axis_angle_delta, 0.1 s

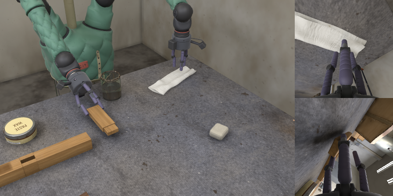R 729 -221 54, 92 5 -38, 14 88 46, 59. L 647 238 51, 0 0 -100, -91 41 0, 38. Camera 1626 -569 749, -69 45 -57, 54 84 0

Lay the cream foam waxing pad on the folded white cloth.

right position: 2.8 1.3 2.3; rotation: 0.46 0.82 0.34 3.8; gripper: 4.4
left position: 0.0 0.0 0.0
